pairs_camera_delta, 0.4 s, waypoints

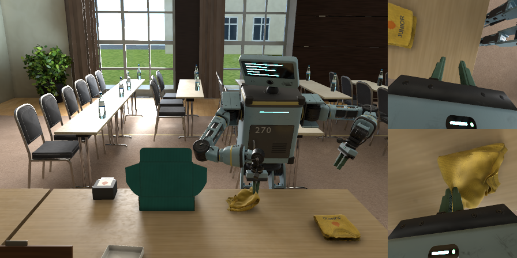R 338 344 1838, -1 96 29, -100 -1 -1, 5. L 792 202 1846, -43 86 26, -1 -30 96, 33. Base. Camera 941, 1 -96 -29

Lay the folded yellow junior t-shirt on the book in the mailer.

R: position x=-46 y=-142 z=-59 rotation rx=+0.4 ry=-0.2 rz=+0.4 grip=-5 | L: position x=+0 y=+0 z=+0 grip=+1 | base forward=+0 left=+0 turn_left=+0.0
